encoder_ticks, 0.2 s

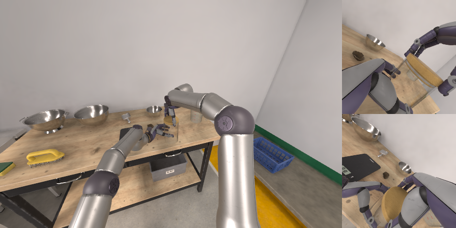R joints -2 21 80 -30 44 15, 596 -361 175, 0 0 -100, 100 -9 0, 95, tips 17 -5 136, 28 106 138, 6 108 138, -17 105 134. L joints -34 76 36 65 31 -8, 598 -358 85, -30 -91 -27, -95 31 0, 93, tips 17 1 137, 28 -109 139, 6 -107 138, -17 -105 134. Camera 48 -46 571, 75 -44 -49, -50 -86 0
2025,2285,2962,1710,2548,2221,95,17,-5,136,28,106,138,6,108,138,-17,105,134,1663,2912,2456,2789,2400,1957,93,17,1,137,28,-109,139,6,-107,138,-17,-105,134

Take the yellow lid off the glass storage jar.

2025,2285,2961,1710,2549,2221,77,17,21,137,27,96,139,5,101,138,-17,103,134,1662,2911,2456,2787,2400,1958,78,17,-41,134,28,-88,142,5,-93,138,-17,-99,134
